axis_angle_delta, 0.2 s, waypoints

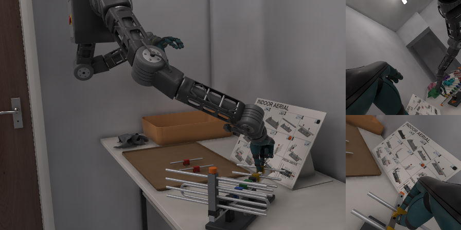R 468 -526 114, 6 5 -100, 76 65 8, 4, tips 15 33 124, 16 58 125, 6 45 63, -10 42 56. L 359 121 459, 25 -66 -71, -24 67 -70, 96, tips 15 12 123, 21 -106 124, 4 -106 125, -13 -107 122. Base. Camera -186 -1776 579, 27 94 -20, 96 -28 -4

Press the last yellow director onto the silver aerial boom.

right position: -0.1 0.2 -1.0; rotation: -0.33 -0.49 -0.81 1.7; gripper: 0.0; thumb: 0.2 2.1 -0.8; index: 0.3 -1.8 -0.8; middle: 0.0 0.0 0.0; ring: 0.0 0.0 0.0
left position: 0.0 0.0 0.0
base: 0.0 0.0 0.0
